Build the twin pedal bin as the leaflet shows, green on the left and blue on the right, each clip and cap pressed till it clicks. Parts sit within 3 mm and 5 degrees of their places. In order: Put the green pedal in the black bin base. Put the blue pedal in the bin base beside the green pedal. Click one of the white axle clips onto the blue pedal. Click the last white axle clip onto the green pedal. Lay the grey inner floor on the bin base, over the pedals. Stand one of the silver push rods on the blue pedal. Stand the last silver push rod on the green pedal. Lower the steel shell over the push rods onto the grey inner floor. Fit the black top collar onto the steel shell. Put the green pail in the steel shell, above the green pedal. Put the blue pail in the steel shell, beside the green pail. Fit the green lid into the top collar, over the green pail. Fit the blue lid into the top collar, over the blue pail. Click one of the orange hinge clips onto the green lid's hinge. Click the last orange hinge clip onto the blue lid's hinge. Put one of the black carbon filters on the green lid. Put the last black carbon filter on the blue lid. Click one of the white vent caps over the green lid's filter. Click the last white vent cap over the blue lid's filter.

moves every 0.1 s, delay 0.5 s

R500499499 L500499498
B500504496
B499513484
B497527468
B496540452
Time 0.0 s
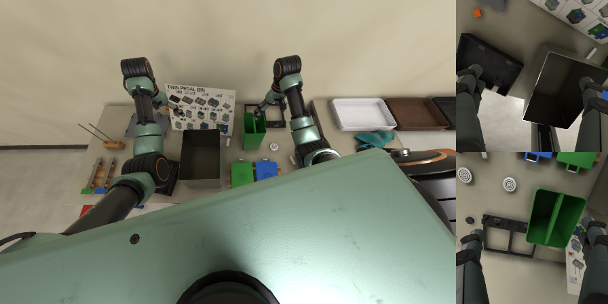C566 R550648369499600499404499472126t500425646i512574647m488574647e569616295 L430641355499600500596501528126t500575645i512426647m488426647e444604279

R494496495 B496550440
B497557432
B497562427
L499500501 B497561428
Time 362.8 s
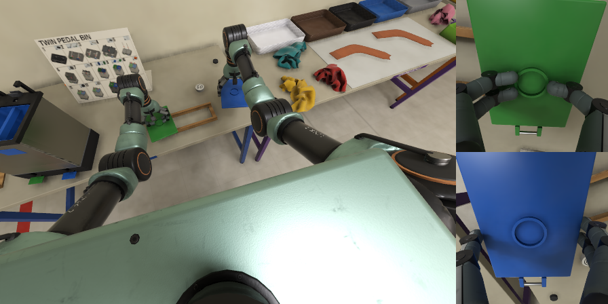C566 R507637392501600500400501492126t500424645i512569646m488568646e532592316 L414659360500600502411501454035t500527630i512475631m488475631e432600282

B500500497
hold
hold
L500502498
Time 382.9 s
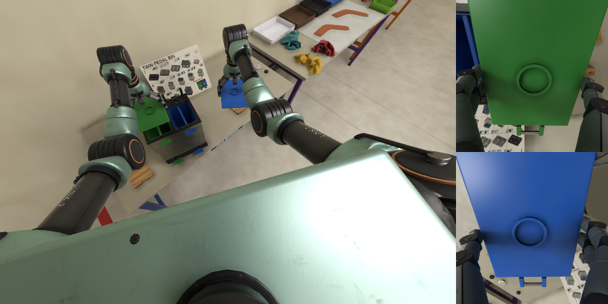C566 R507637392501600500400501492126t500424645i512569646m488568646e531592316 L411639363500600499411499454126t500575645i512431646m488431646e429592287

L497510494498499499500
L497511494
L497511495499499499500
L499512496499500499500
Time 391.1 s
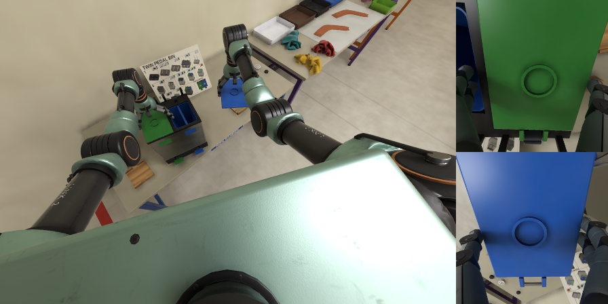C566 R507637392501600500400501492126t500424645i512569646m488568646e532592316 L410659361503600493412499453126t500584641i512417641m488417642e427590288

hold
L501495497t500498501
L500490496
L499484496
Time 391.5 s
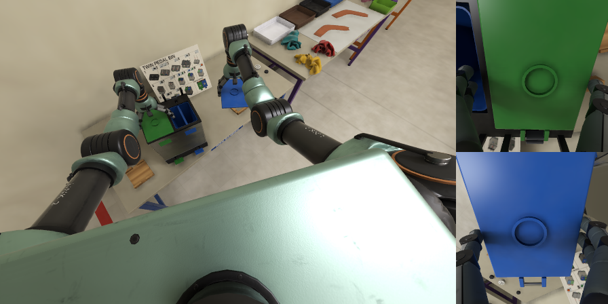C566 R507637392501600500400501492126t500424645i512569646m488568646e532592316 L411659362503600493412499453126t500584640i512417641m488417642e428589288

L499479496
L499476496
L500476496t500501500
L499475497
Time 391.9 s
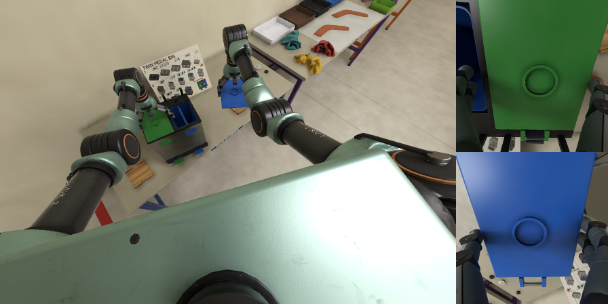C566 R507637392501600500400501492126t500424645i512569646m488568646e532592316 L411658362503600493412499453126t500584640i512417641m488417642e428589288

L500475498
L500478499
L500481499
L500487499
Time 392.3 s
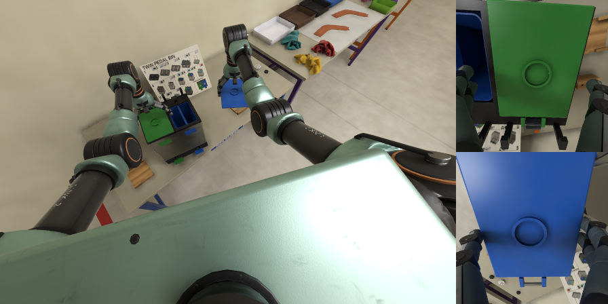C566 R507637392501600500400501492126t500424645i512569646m488568646e532592316 L411651361503600493412499453126t500583641i512417641m488417642e428591287

L500490499
hold
hold
hold
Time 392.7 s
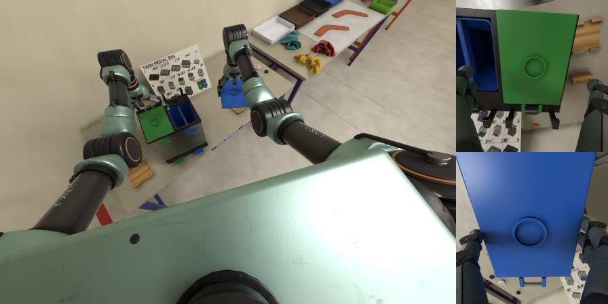C566 R507637392501600500400501492126t500424645i512569646m488568646e532592316 L410641361503600493412499453126t500584641i512417641m488417642e428590287

hold
hold
B500500504
B499500515
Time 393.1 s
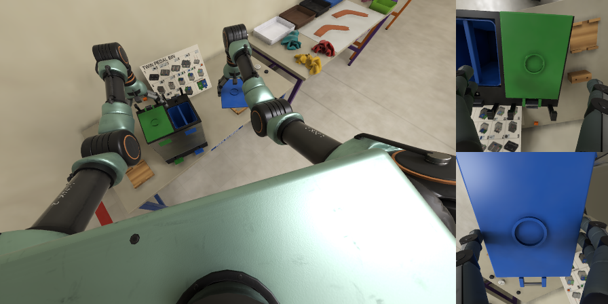C566 R507637392501600500400501492126t500424645i512569646m488568646e532592316 L410638361503600493412499453126t500584641i512417641m488417642e427589288

B498500532
B497500547
B496500561
L498499496 B496500567
B496500573
B496500570
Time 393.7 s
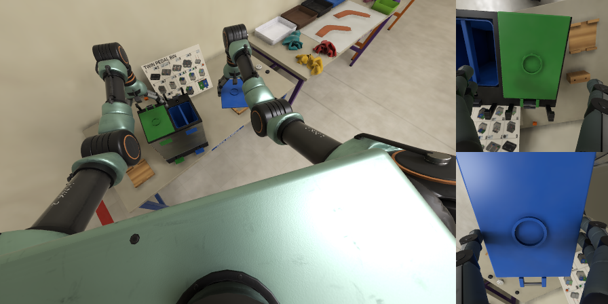C566 R507637392501600500400501492126t500424645i512569646m488568646e530592316 L410638361503600493412499453126t500584641i512417641m488417642e426589287

B496500565
B497500555
B498500542
B498500525
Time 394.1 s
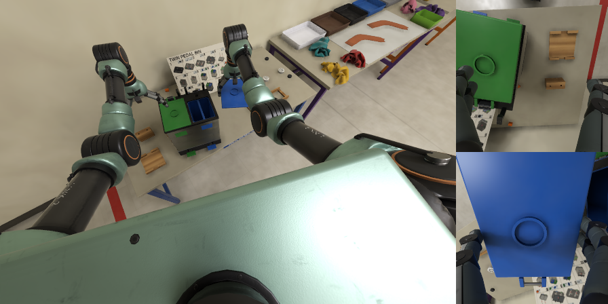C566 R507637392501600500400501492126t500424645i512569646m488568646e529592316 L410638361503600493412499453126t500584641i512417641m488417642e426589286

hold
hold
hold
hold
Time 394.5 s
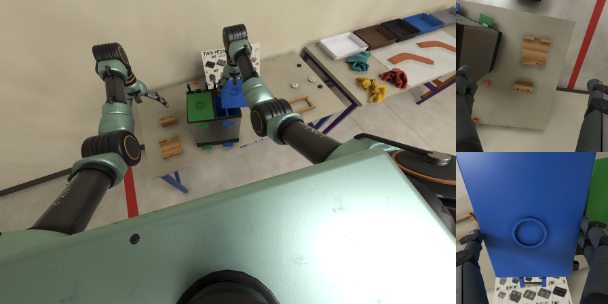C566 R507637392501600500400501492126t500424645i512569646m488568646e531592317 L411638361503600493412500453126t500584641i512417641m488417642e427589287

hold
hold
hold
R501502498e500500502 L501503498e499500502
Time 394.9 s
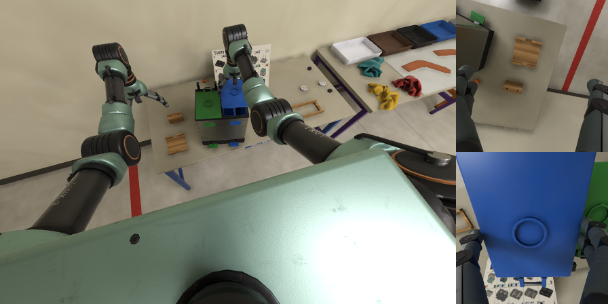C566 R507637392501600500400501492126t500424645i512569646m488568646e532592316 L411638361503600493412500453126t500584641i512417641m488417642e428589288

R501510498e500508502 L501510498e499507502
R501518498e500515502 L501518498e499515502
R500524499e500518502 L500524498e499518502
R500524499e500519502 L500525498e499519502
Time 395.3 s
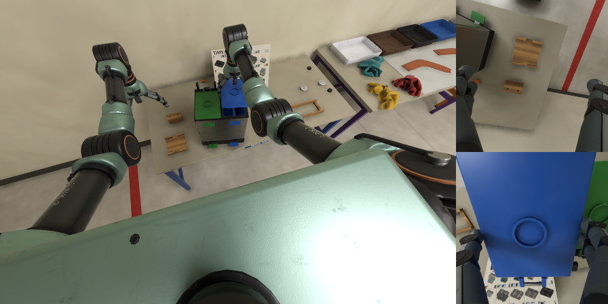C566 R507637392501600500400501492126t500424645i512569646m488568646e532592316 L410638361503600493412499453126t500584641i512417641m488417642e428589288

R500521499e500518502 L500522499e499518502
R501517498e500519502 L500518498e499518502
R501509498e499513503 L501509498e499513503
hold
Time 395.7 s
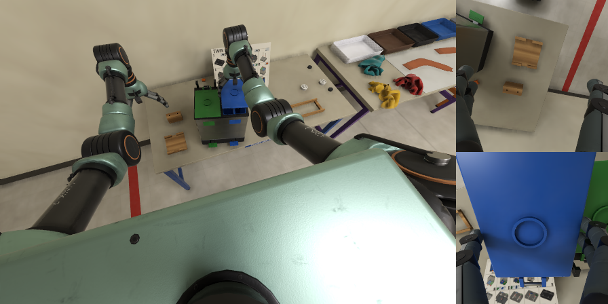C566 R507638392501600500400501492126t500424645i512569646m488568646e531592316 L410638361503600493412499453126t500584641i512417641m488417642e427589288

hold
hold
hold
hold
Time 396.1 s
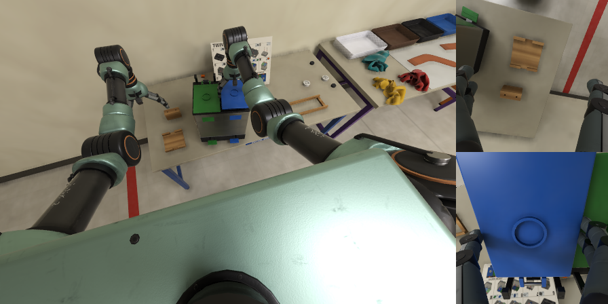C566 R507638392501600500400501492126t500424645i512569646m488568646e532593316 L410639361503600493412499453126t500584641i512417641m488417642e428590288

hold
R500498499499500500500
R500497500498500500500
R500497501497500501500
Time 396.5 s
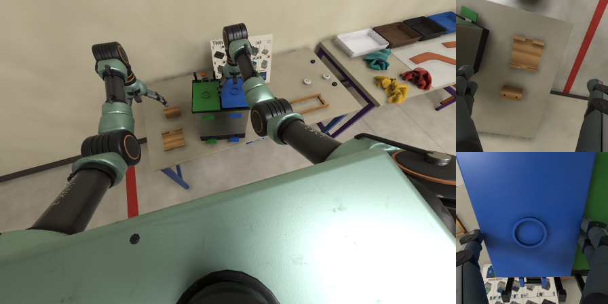C566 R507637392501600500400501492126t500424645i512569646m488568646e532592316 L410637361503600493412499453126t500584641i512417641m488417642e427589288

R501497502497500501500
R501496502497500501500
R500496501497500501500
R500496500496500501500
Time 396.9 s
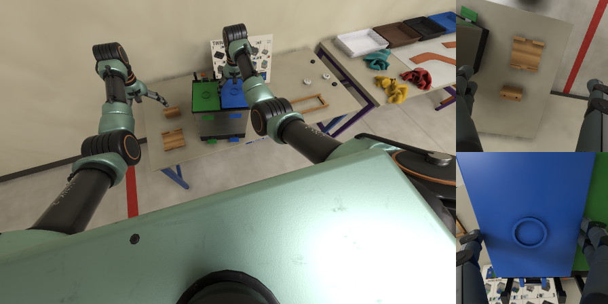C566 R507637392501600499400501492126t500424645i512569646m488568646e531591316 L410638361503600493412499453126t500584641i512417641m488417642e427589288

R500496500
R500496500498500500500
hold
R501497499499500500500
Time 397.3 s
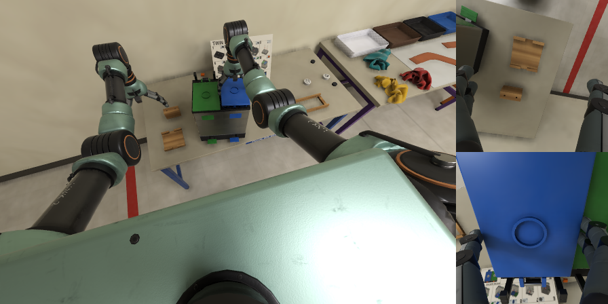C566 R506636394500600493400499492126t500424645i512569646m488568646e532585320 L410638361503600493412499453126t500584641i512417641m488417642e427589288

hold
hold
hold
hold
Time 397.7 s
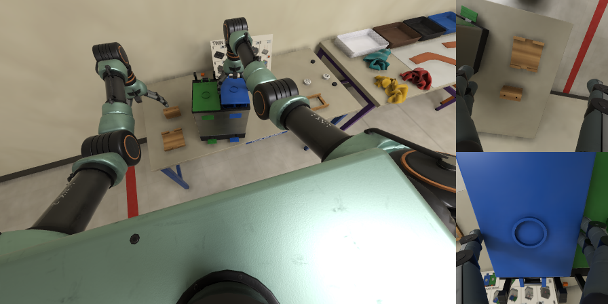C566 R506636394499599490400499492126t500424645i512569646m488568646e532580323 L410638361503600493412499453126t500584641i512417641m488417642e427589288

hold
hold
R501499496
hold
hold
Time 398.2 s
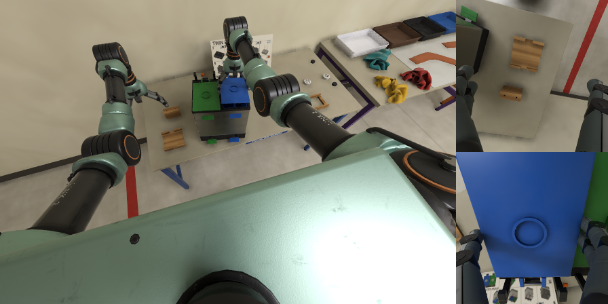C566 R506636395499599489400498492126t500424645i512569646m488568646e532578324 L410638361503600493412499453126t500584641i512417641m488417642e428589288

hold
R501498496
hold
R502499496
R502499496
hold
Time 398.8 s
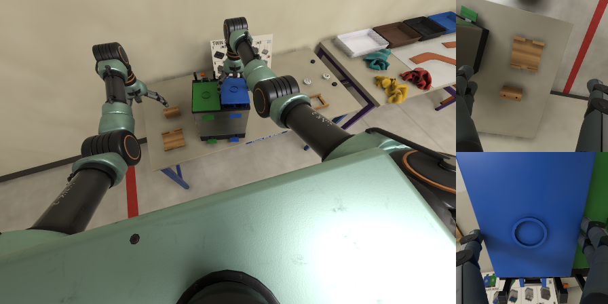C566 R506636394499599489400498492126t500424645i512569646m488568646e532579323 L410638361503600493412499453126t500584641i512417641m488417642e427589288

hold
hold
hold
R500500498 L500500498
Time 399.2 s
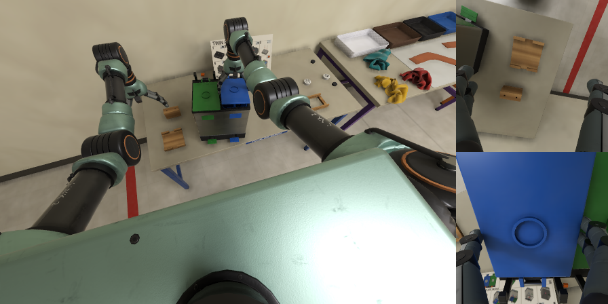C566 R507636394499599489400498492126t500424645i512569646m488568646e532580323 L410638361503600493412499453126t500584641i512417641m488417642e428589288

R500501497 L500501498
R501501497e500498502 L500502498e499500502
R501502497e500500502 L501502498e499501502
R501502498e500499503 L501502498e499501502
R501501498e500498502 L501502498e499499502
R501500497e500497502 Le499499502
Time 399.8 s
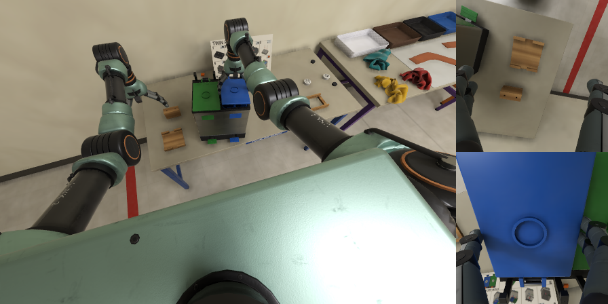C566 R507637394499599489400498492126t500424645i512569646m488568646e532580323 L410638361503600493412499453126t500584641i512417641m488417642e427589288

L500500498
hold
hold
hold
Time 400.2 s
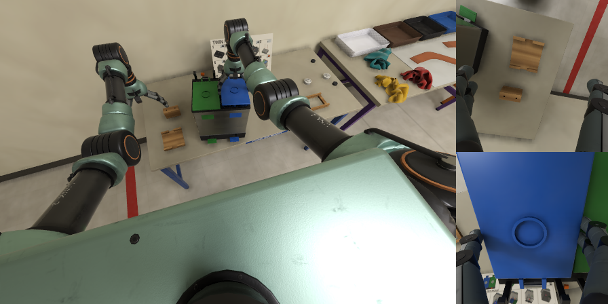C566 R507636394499599489400498492126t500424645i512569646m488568646e532580323 L410638361503600493412499453126t500584641i512417641m488417642e427589288

R500499497499500500500
R500499497498500500500
hold
R500499497499500500500
hold
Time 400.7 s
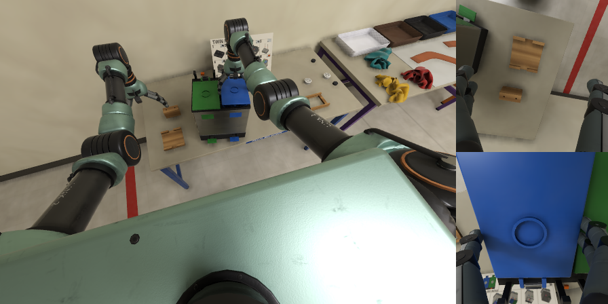C566 R507636394499599489400498492126t500424645i512569646m488568646e532581322 L410638361503600493412499453126t500584641i512417641m488417642e427589288

R501499497
hold
hold
Rt500510504i500493502m500492503
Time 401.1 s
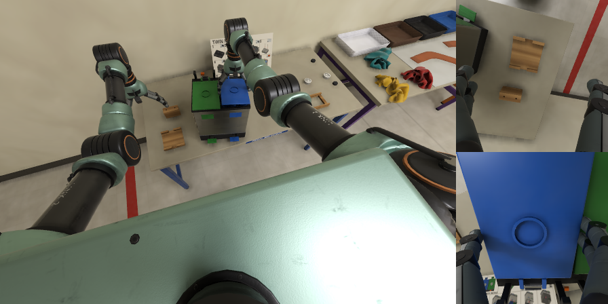C566 R506636394499599487400498492126t500424645i512569646m488568646e532578324 L410638361503600493412499453126t500584641i512417641m488417642e427589288

Rt500499500i500500501m500499500
Rt500499500i500501500m500501500
Rt500498499i500502500m500503500
Rt500497498i500504500m500504500
Rt500493496i500510497m500511497
Rt500493495i500511495m500514494
R501499497t500497498i500508496m500510496
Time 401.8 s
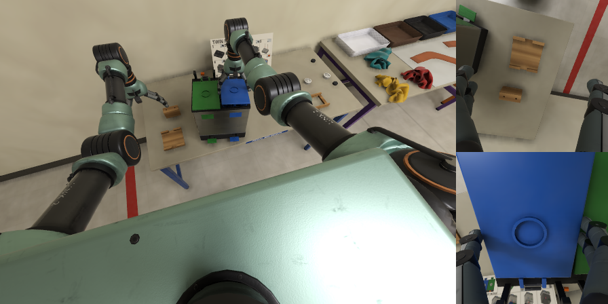C566 R506637394499599487400498492126t500423645i512569646m488569646e532577324 L410638361503600493412499453126t500584641i512417641m488417642e427589288

Rm500503498
hold
hold
hold
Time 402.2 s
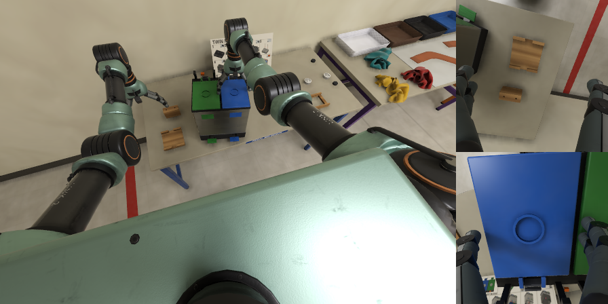C566 R507637394499599487400498492126t500419643i512575646m488575645e532577324 L410638361503600493412499453126t500584641i512417641m488417642e427589288

hold
hold
R501496497 L501496498
R501490497e499486502 L501490498e499488502
R501482497e499476502 L501482498e499479502
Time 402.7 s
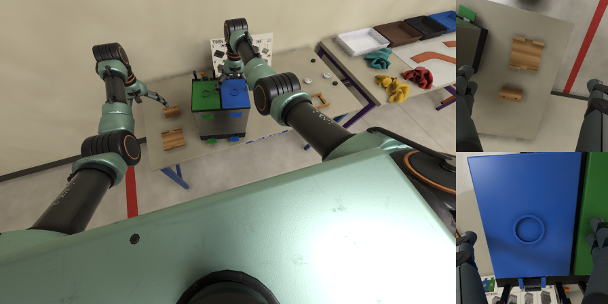C566 R507637394499599487400498492126t500416640i512582642m488583641e532577324 L410638361503600493412499453126t500584641i512417641m488417642e427589288

R501474497e499470502 L500475498e499473502
R501471496e500472502 L500472497e499473503
R501471496e500472502 L500471498e499472503
R501474497e500471502 L501473499e499472503
R501480497e500472502 L501480499e499474502
R501486497e500475502 L501487499e499478502
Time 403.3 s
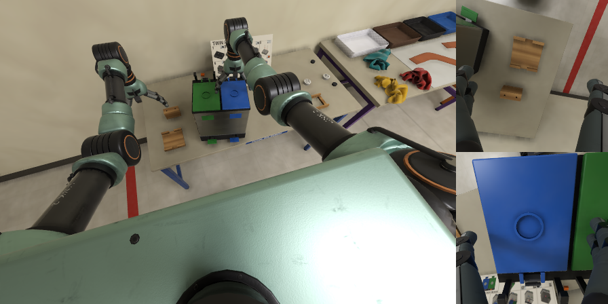C566 R507637394499599487400498492126t500416640i512582642m488583641e532576324 L410637361503600493412499453126t500584641i512417641m488417642e428588288

R501494497e500485502 L500495498
R501498497
hold
hold
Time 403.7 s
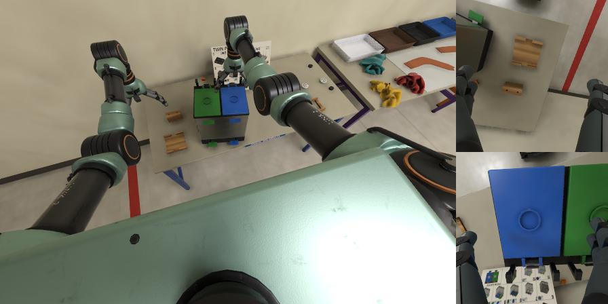C566 R506635394499599487400498492126t500416640i512582642m488583641e532577324 L410636361503600493412499453126t500584641i512417641m488417642e427589288

hold
L498499496500497500500t500490505i500507504m500509505
L494501494500493500500t500485505i500511506m500514505
L489504493500488500500i500511505m500513504
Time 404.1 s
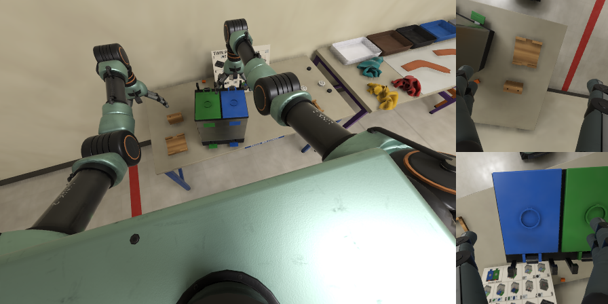C566 R506637394499599487400498492126t500416640i512582642m488583641e532577324 L410638361503600493412499453126t500584641i512417641m488417642e427589288

L486506492500484500500i500511502m500510501
L484508490499482500500t500499500i500513500m500512500
L484508489499481500500t500499500i500511500m500511500
L483507489499481500500t500495500i500511500m500511500
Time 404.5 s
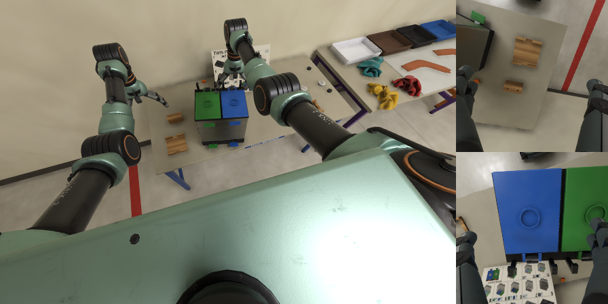C566 R506637394499599487400498492126t500416640i512582642m488583641e532577324 L410638361503600493412499452126t500582642i512419642m488419643e427590288

L484505489499481500500t500490500i500512500m500512500
L484505489499480501500t500490500i500511500m500512500
L484506488499480501500t500491499i500511500m500512500
L484506488500480500500t500492499i500512500m500512500
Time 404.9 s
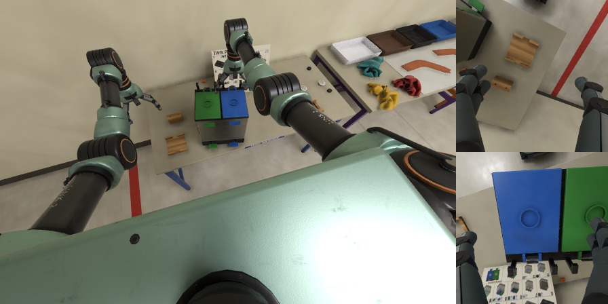C566 R507637394499599487400498492126t500416640i512582642m488583641e532577324 L404641358505600493427499432115t500569646i512437647m488438647e423592285

L484505488500480500500t500492500i500512500m500512500
L483504488499481501500t500491500i500512500m500512500
L483504488499481501500t500490500i500510500m500505500
L484504488499481501500t500490500i500505500m500505500
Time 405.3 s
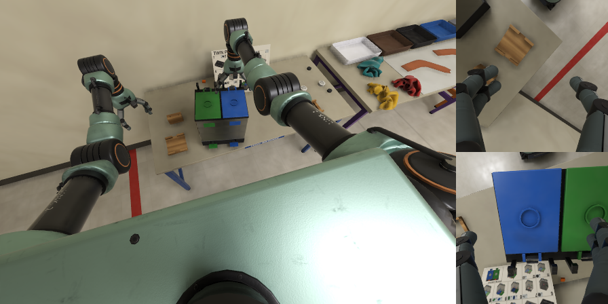C566 R507637394499599487400498492126t500416640i512582642m488583641e532577324 L397644354506600493449497414091t500559646i512450647m488452647e418594282

L484505488499480500500t500490500i500504500
L484504487499481500500t500489500
L483504487499481501500t500498499i500504499m500503499
L483503487499481501500t500494499i500507499m500507499
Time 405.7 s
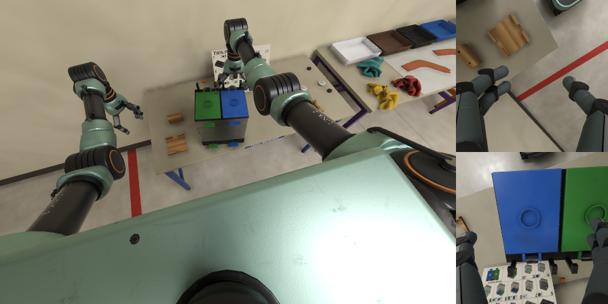C566 R507637394499599487400498492126t500416640i512582642m488583641e532577324 L390647350507600494475496403066t500549646i512464647m488466647e414596279

L483503488499480501500t500499500i500501500m500501500
L485503487498480501500t500492499i500503499m500503499
L485503486498480501500t500498500i500497500m500497500
L485503486499480501500
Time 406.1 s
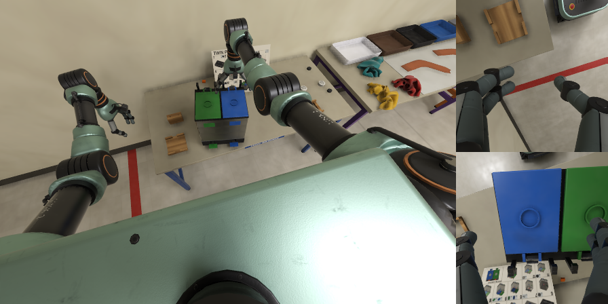C566 R507637394499599487400498492126t500416640i512582642m488583641e532577324 L384649346508600495500495400051t500537646i512469647m488469647e410597276

L484502487499480501500t500501501
L485501486499480501500
L485501486499481501500
L486501485499481501500
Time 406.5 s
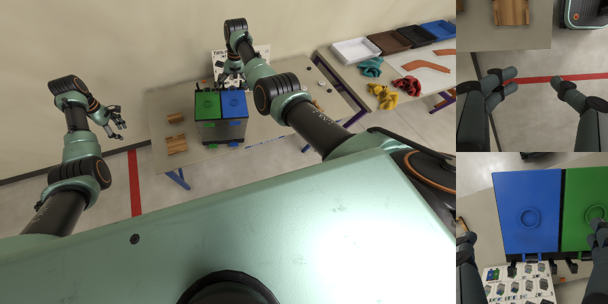C566 R507637394499599487400498492126t500416640i512582642m488583641e532577324 L376651341508599495531492405041t500531645i512473646m488473646e405598272

L485500485499480501500
L486499485499481501500
L487499487499482501500
L492499491499488500500
